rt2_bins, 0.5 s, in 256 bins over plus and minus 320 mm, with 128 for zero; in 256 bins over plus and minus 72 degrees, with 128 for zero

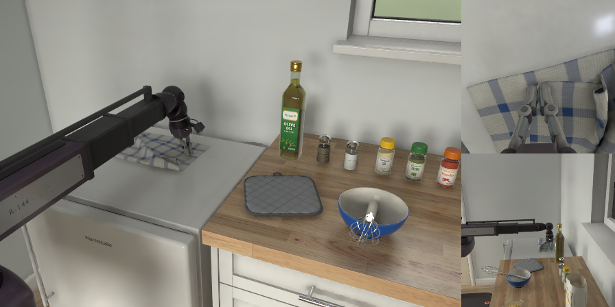R 835 -41 18, 4 -22 -97, -96 25 -9, 3. Camera -261 -678 655, 82 36 -45, 40 -92 -1

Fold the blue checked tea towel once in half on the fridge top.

0 140 132 143 83 129 139 236
